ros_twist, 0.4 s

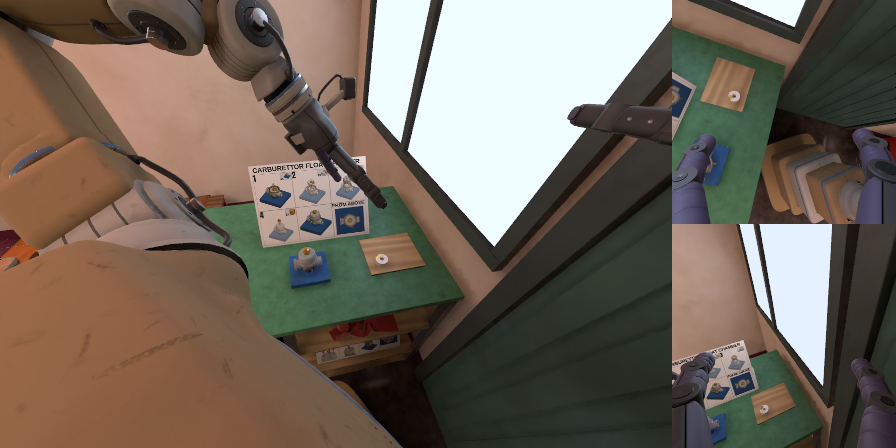R 386 11 594, 74 62 -27, 60 -79 -16, 126, tips 0 -74 146, 0 74 147. L 303 283 445, 42 -37 -83, -26 -93 28, 126, tips 0 74 146, 0 -74 147. Base. Head 49 45. Camera 70 63 669, 47 53 -70, 75 -66 0

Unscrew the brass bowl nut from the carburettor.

right_twist: {linear: {x: 0.000, y: 0.002, z: 0.000}, angular: {x: 0.00, y: 0.00, z: 0.00}}
right_gripper: {position: 0.126}
right_thumb: {thumb_x: 0.000, thumb_y: 0.000, thumb_z: 0.000}
right_index: {index_x: 0.000, index_y: 0.000, index_z: 0.000}
left_twist: {linear: {x: 0.016, y: 0.119, z: -0.084}, angular: {x: -0.65, y: 0.37, z: 1.06}}
left_gripper: {position: 0.099}
left_thumb: {thumb_x: 0.000, thumb_y: -0.033, thumb_z: 0.001}
left_index: {index_x: 0.000, index_y: 0.040, index_z: 0.001}
cmd_vel: {linear: {x: 0.000, y: 0.000}, angular: {z: 0.002}}
head: {pan: 0.00, tilt: 0.00}
